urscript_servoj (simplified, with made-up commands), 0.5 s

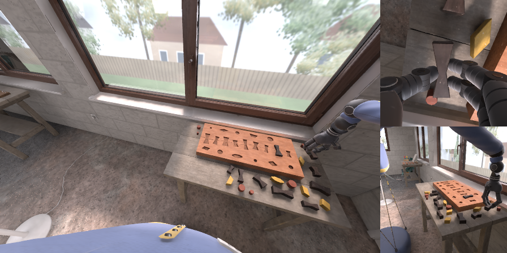R joints 96 53 -122 72 -65 11 9, 836 -617 65, 1 0 -100, -21 98 0, 11, tips 0 -18 176, 15 14 178, -15 16 178. Torso joints 711. Base. Camera 136 14 789, 67 21 -71, 29 -96 -1
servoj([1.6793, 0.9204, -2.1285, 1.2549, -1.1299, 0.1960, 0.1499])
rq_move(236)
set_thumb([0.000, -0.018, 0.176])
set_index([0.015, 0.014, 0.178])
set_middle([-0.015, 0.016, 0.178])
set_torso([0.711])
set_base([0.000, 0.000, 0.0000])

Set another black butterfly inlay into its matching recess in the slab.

servoj([1.7140, 0.8756, -2.0799, 1.4832, -1.1756, 0.1188, 0.4320])
rq_move(255)
set_thumb([0.000, -0.006, 0.170])
set_index([0.015, 0.003, 0.174])
set_middle([-0.015, 0.005, 0.174])
set_torso([0.715])
set_base([0.000, 0.000, 0.0005])
